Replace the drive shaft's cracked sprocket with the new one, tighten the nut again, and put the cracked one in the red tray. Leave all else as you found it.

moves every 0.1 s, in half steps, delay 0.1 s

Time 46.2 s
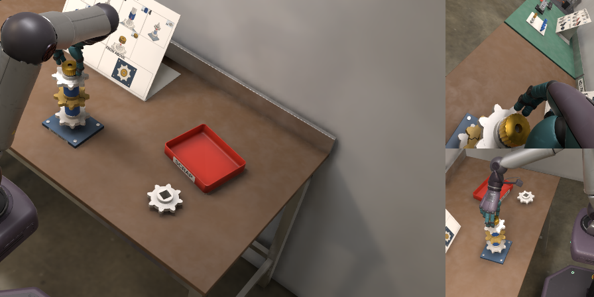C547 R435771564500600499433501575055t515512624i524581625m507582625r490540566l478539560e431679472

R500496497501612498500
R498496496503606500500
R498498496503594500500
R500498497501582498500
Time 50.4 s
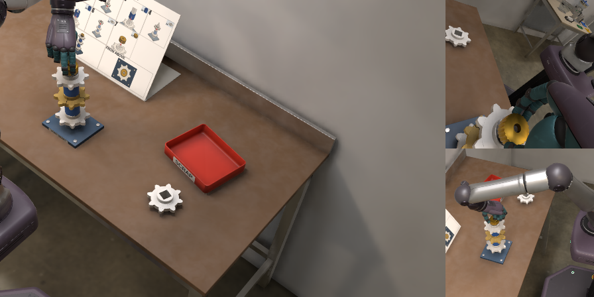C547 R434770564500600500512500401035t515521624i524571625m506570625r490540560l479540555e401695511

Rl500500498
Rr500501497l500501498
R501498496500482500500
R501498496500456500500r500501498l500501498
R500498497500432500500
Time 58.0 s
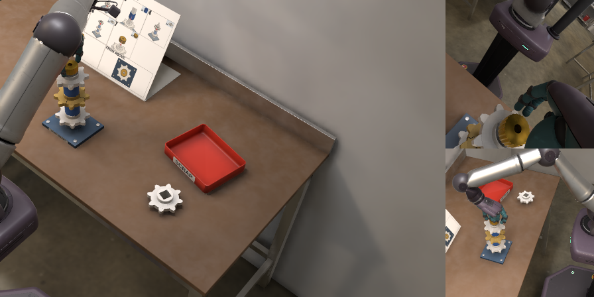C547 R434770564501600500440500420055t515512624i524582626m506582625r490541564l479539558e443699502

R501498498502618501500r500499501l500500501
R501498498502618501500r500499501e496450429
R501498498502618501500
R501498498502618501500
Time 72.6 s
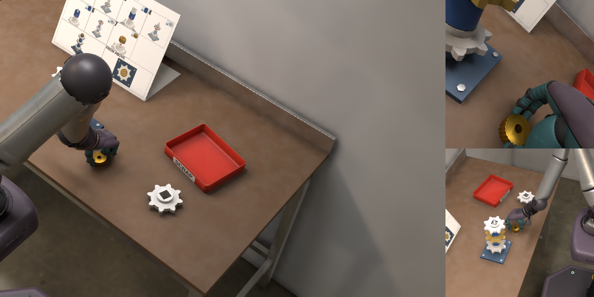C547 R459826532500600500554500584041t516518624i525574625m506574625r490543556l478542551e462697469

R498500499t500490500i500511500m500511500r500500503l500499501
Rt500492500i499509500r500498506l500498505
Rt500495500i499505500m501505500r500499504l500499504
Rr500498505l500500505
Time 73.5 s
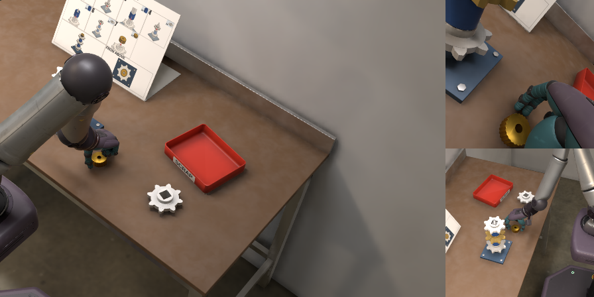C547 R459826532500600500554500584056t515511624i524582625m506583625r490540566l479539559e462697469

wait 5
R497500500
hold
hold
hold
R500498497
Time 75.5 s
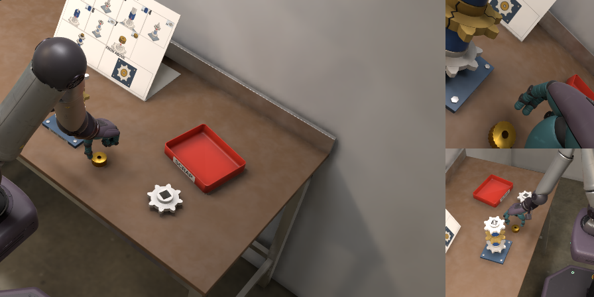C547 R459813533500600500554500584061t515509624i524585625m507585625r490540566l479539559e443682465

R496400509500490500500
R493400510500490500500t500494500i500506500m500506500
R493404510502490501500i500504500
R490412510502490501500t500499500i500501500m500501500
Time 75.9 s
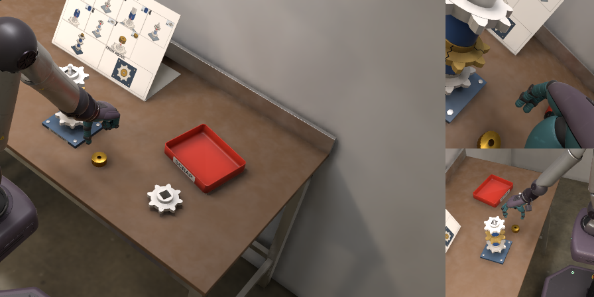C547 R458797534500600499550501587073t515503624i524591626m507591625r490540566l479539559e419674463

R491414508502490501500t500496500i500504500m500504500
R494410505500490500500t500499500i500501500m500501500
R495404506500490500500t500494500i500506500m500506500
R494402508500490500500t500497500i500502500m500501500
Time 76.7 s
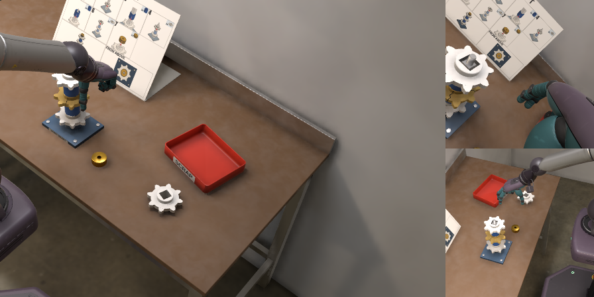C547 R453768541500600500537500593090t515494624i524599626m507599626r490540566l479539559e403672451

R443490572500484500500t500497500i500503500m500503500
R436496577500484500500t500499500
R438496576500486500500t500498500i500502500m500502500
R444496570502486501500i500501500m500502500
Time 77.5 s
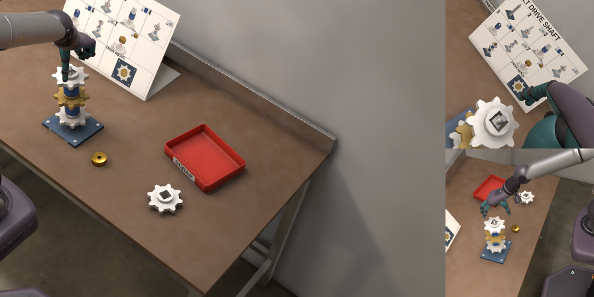C547 R437767562500600500523500597096t515491624i524603625m507603626r490540566l479539559e408672462

R488522513500498500500
R494524505
R497524500
R501522498
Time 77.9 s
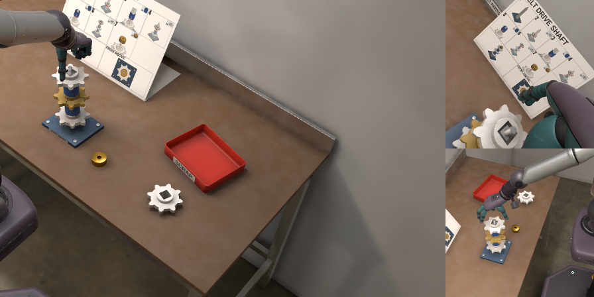C547 R435771565500600500521500598096t515491624i524603625m507603626r490540566l479539559e409673466

R502518497
R502510497
R502504497
hold
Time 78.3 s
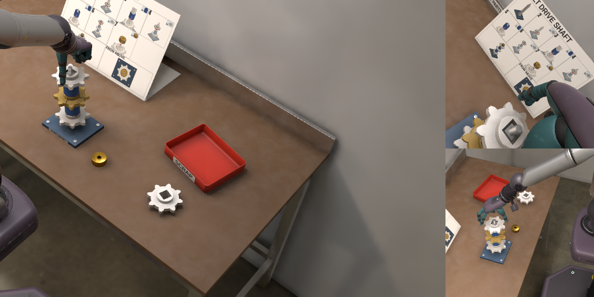C547 R435774565500600500521500598096t515491624i524603625m507603626r490540566l479539559e410673467

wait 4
R501498496
hold
hold
hold
R500506497
R501512496t500502501
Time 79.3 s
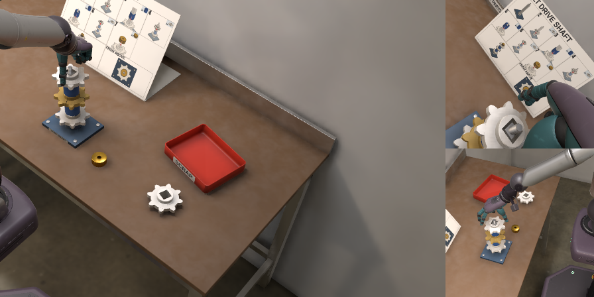C547 R435774565500600500521500598096t515491624i524603625m507603626r490540566l479539559e410673467

R501518496t500501500i500499500m500499500
R502518497t500502501i499500500m499500500
R500520497t500506501i499498500m499498500r500500499
R500518497t500499500i500499500m500501500r500501500
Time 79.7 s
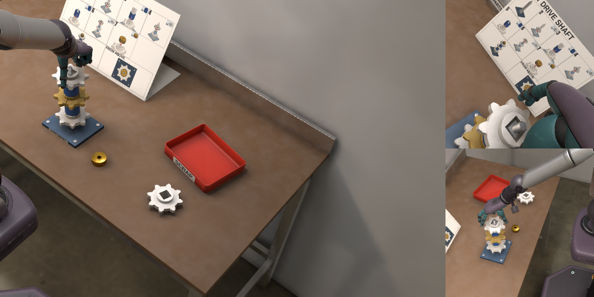C547 R435778565500600500521500598091t515496625i523601626m506602626r490540566l479539559e411674469

R498514496t500502501i500497501m500498500
R500506497t500497499i500501500m500499500r500500501
hold
Rt500502500i500497500m500496500
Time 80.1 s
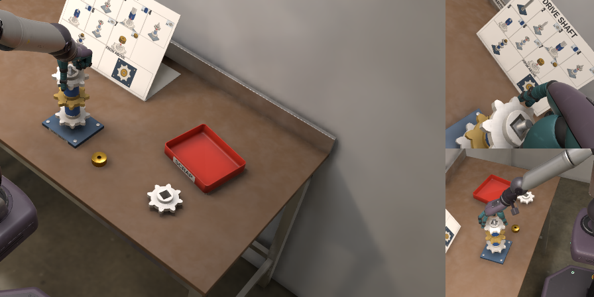C547 R435779565500600500521500598094t515493624i523601626m506601626r490540566l479539559e411674470

hold
Rt500503500i500496500m500496500
Ri500497500m500495500
Rt500501499i500497499
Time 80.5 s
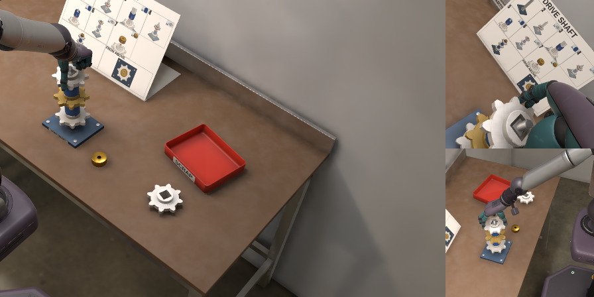C547 R435779565500600500521500598084t515497625i523596626m506596625r490540566l479539559e411674470

Rt500503500i500497500m500495500
Rt500505500i500497500m500501500
Rt500505500i500501500m500501500
Rt500504500
Rt500506501i500496501m500495500r500500499
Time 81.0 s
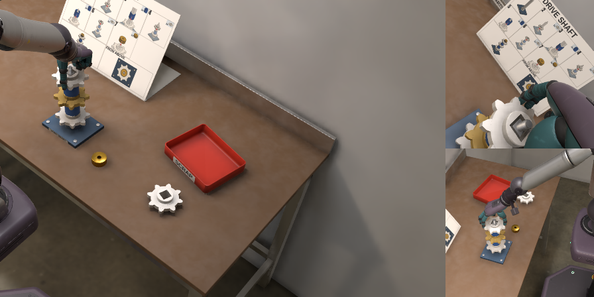C547 R435779565500600500521500598079t515501624i523595626m506596625r490540566l479539559e411674470

Rt500514501i500490501m500491500r500500497l500500498
Rt501521500i500487501m500487499l501500497
Rm500489499r500500497
Rt501522499i500489500m499489499r500500497l501501497
Rr500500497
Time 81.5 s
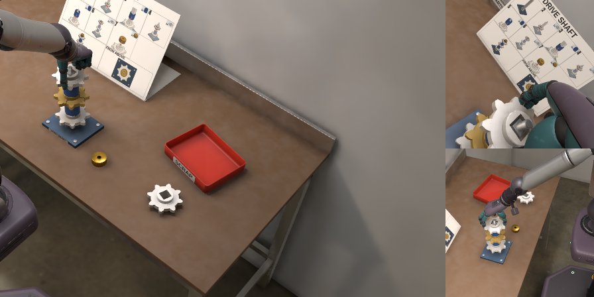C547 R435779565500600500521500598075t515503625i523591626m507593625r490540562l479540555e411674470

Rm499489499r500500497l500500498
Rr500500497l500500498
hold
Rr500501497l500501498
R500496497
R501494496
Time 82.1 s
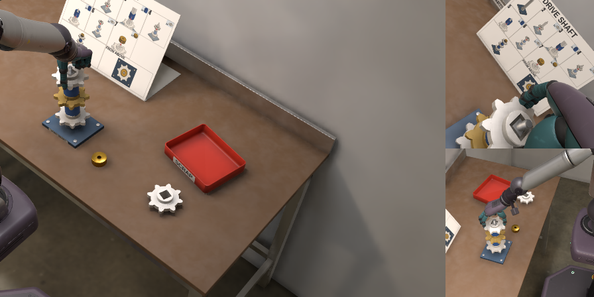C547 R435779565500600500521500598075t515503625i522591626m507593625r490541557l479541552e411674470

R501490496r500501499l500501499
R501486496
R501482498
R501482498r499501499
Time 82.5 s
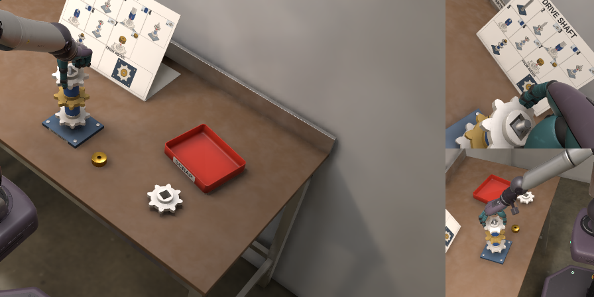C547 R435778564500600500521500598075t515503625i522591626m507594625r490541557l478541551e411674469

R501482498
R500482497
R498482496
R498480496
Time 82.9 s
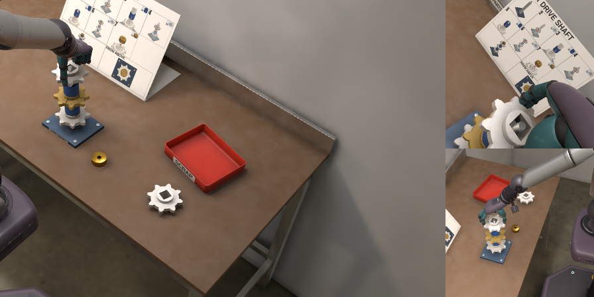C547 R435775565500600500521500598075t515503625i522591625m507594625r490542556l478542551e410673467

R500480497
R498480499
R500480497
R500480497
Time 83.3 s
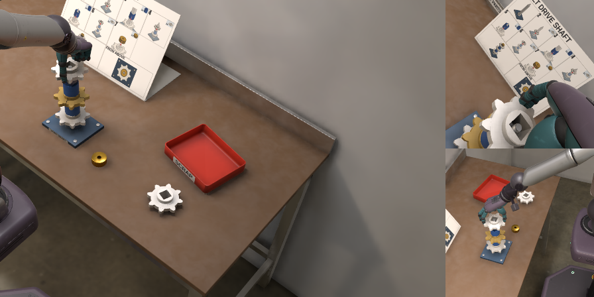C547 R435772565500600500521500598075t515503625i522591626m507594625r490542556l478542551e409673466

R501478496i502491501m498488500r500501500
R501472496
R501468496
R501466496
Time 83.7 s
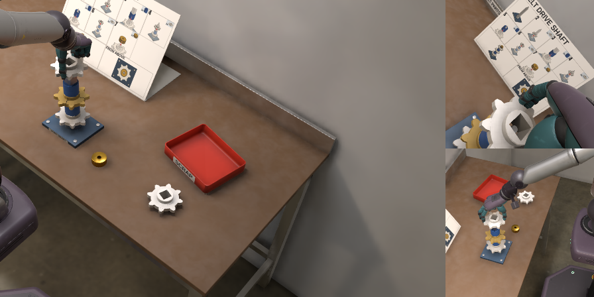C547 R435769565500600500521500598075t515503625i523591626m507594626r490543556l478542551e408673463

R502466497
R501466498
R501470498
hold
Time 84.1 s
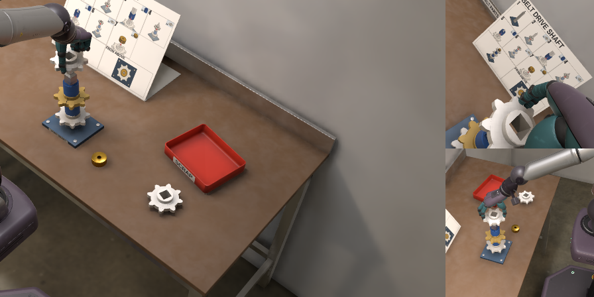C547 R435763564500600500521500598075t515503625i523591626m507594626r490543556l478542551e407672461

hold
hold
hold
R514498495
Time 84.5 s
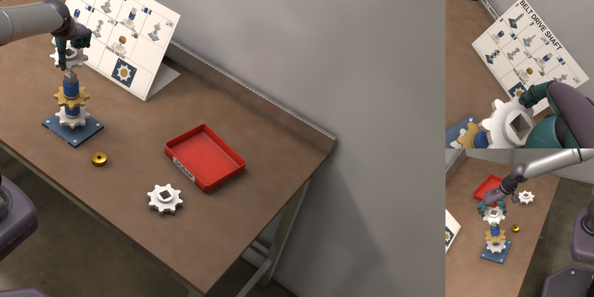C547 R435762564500600500521500598075t515503625i523591626m507594626r490543556l478542551e407672461

R525498494
R540498490
R548500489
R560500488
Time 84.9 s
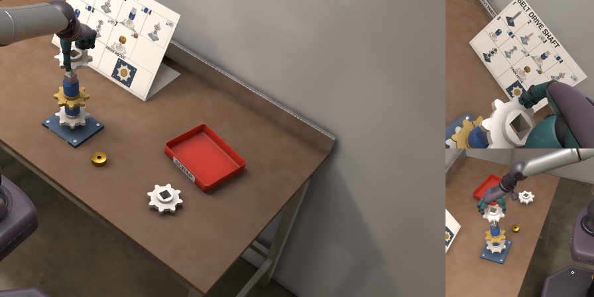C547 R440762564500600500521500598075t515503625i523591626m507594626r490543556l478542551e408672462

R568498486
R578498484
R586500480
R594500479
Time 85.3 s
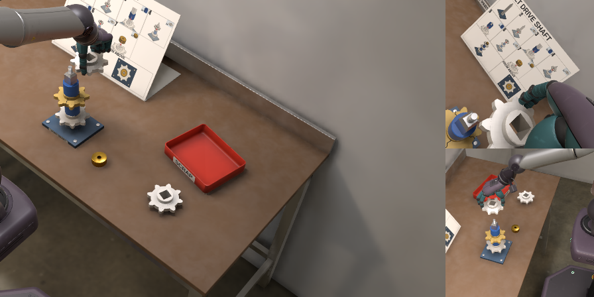C547 R452762562500600500521500598075t515503625i523591626m507594626r490543556l478542551e411673464

R596504480t500521500i502491501m497487499
R591516483
R578534486
R566556492
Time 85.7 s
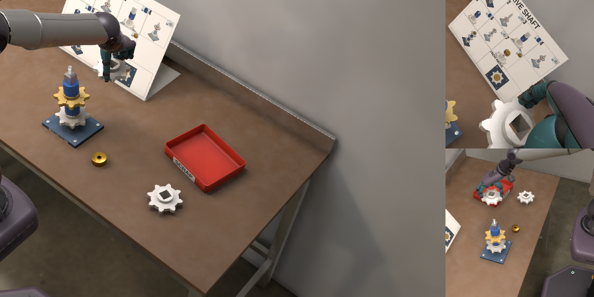C547 R469766559500600500521500598075t515502625i523591626m506594626r490543556l478542551e417674468

R557572498
R548584499
R544588498
R538592496
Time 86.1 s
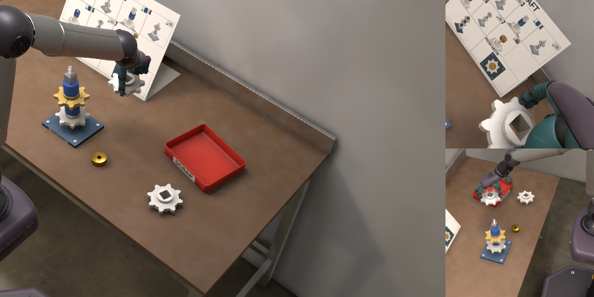C547 R477780559500600500521500598075t515502625i523591626m506594626r490543556l478542551e427678474

R534594495
R526596499
R517598501
R509596504
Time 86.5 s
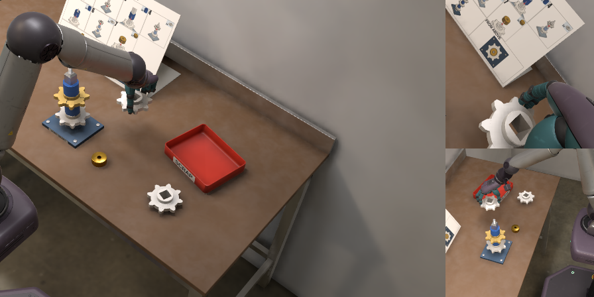C547 R481794559500600500521500598075t515502625i523591626m506594626r490543556l478542551e439684478

R503592502
R500582500
R498574496
R498564496
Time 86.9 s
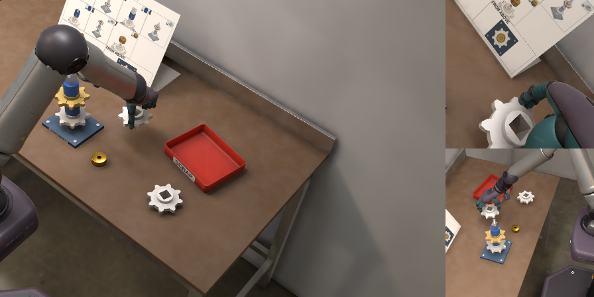C547 R482809560500600500521500598075t515502625i523591626m506594626r490543556l478542551e451692480

R498556496
R498548496
R498540496
R498532496
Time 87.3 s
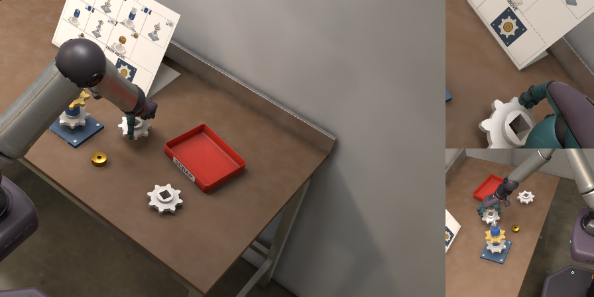C547 R482818559500600500521500598075t515502625i523591626m506594626r490543556l478542551e459698480

R498526496
R497518498
R498512499i503492500m498488499
R498508499
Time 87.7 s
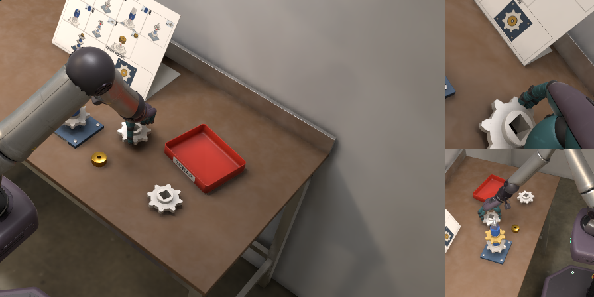C547 R482822559500600500521500598075t515502625i523591626m506594626r490543556l478542551e463701479

R498508499
R500506497
R500506497
R500504500
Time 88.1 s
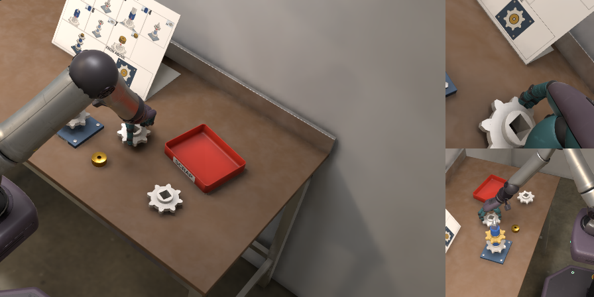C547 R482824559500600500521500598075t515502625i523591626m507594625r490543556l478542551e464702479

hold
R498500499
hold
hold
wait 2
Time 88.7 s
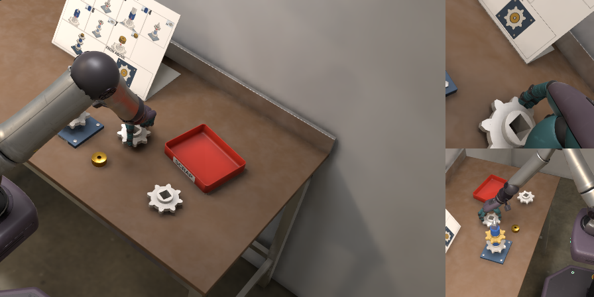C547 R481824559500600500521500598075t515502625i523591626m507594625r490543556l478542551e464703479

hold
hold
R498498499
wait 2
R498500499t500511500i501496500m498494500
Rt500499500i500499500m500499500
Rt500498500i500502500m500502500
Rt500496500i500504500m500504500
Rt500493500i501507501m499508500r500499502l500499501
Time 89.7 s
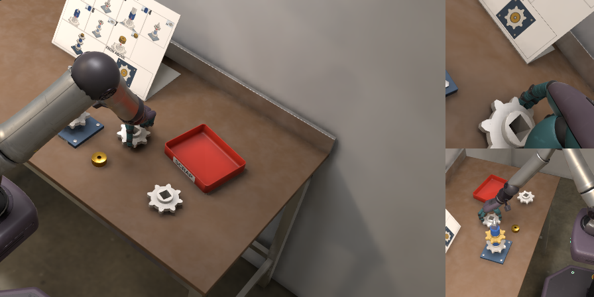C547 R481824559500600500521500598081t515499625i523593626m507596626r490543556l478542551e465703479

Rt500493500i501507500m499508500r500498504l500499504
Ri501505500m500504500r500499503l500499503
Ri500502499r500499506l501499505
Rr500499505l501499504
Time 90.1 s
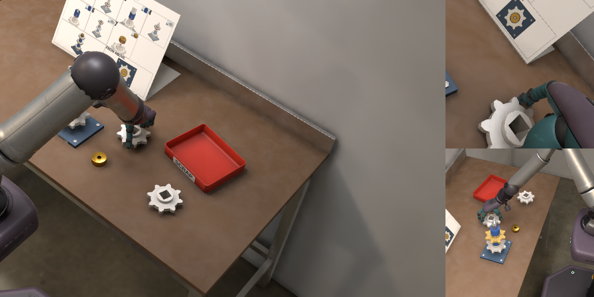C547 R481824559500600500521500598094t515492624i524599626m506603626r490541561l478540555e465703479

Rr500499505l501499504
Rr500500502
Rr500500502
Rr500500501l500500501
hold
R498496499
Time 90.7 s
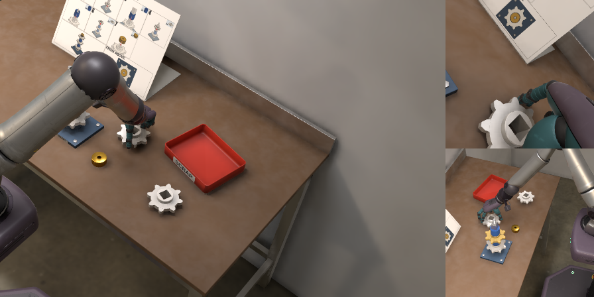C547 R481824559500600500521500598093t515492624i523597627m506602626r490540566l479539559e465703479

R498486499
R498472499
R500460497
R498450499
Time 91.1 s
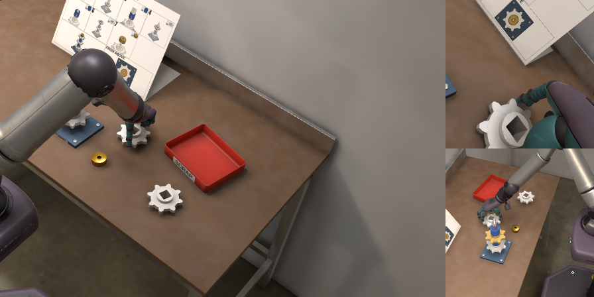C547 R481821559500600500521500598093t515492624i523597627m506602626r490540566l479539560e462700479

R497442500
R499434502t500501500i500503499m500498500
R496422502500502500500t500505501i500504499
R492412501500506500500t500502500i500503499m500497500
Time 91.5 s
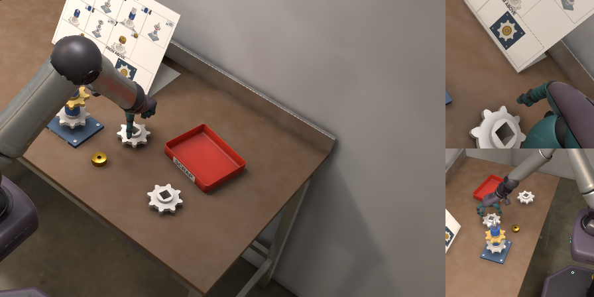C547 R481811559500600500521500598091t515494625i523597627m506601626r490540566l479539560e453692480

R484404501500508500500i501502499
R478398499500510500500t500501500m500496500
R478396496500512500500t500502500i500498500
R476396495500512500500t500504501i499500500m500499500
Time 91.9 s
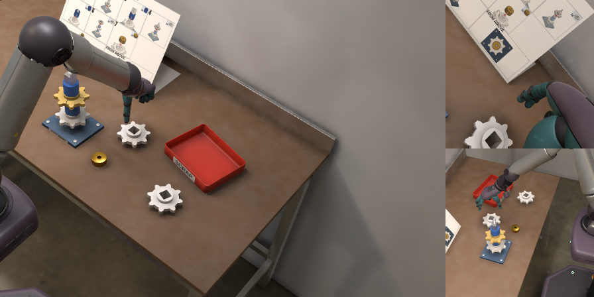C547 R478792560500600500528500596086t515497625i524598626m506597626r490540566l479539560e437683479

R476396492500512500500t500511501i500496501m500496500r500500498l500500498
R473398492500512500500t500503500i500497500r500500501l501500500
R474396491500512500500i500498499r500500501
R473400492500512500500t499499499i500500499m500497500r500500501l500500501
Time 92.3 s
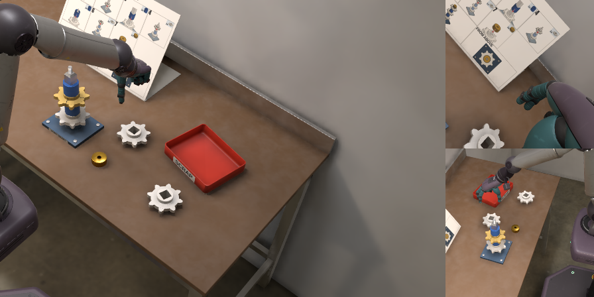C547 R474777559500600500533500594078t515502625i523595626m506594626r490540566l479539559e422677474

R465412493499514502500i500498499
R451430498499514502500t500502500i500496500m500497500
R431454505500516500500t500502500i500496500
R414474510500518500500i500499500
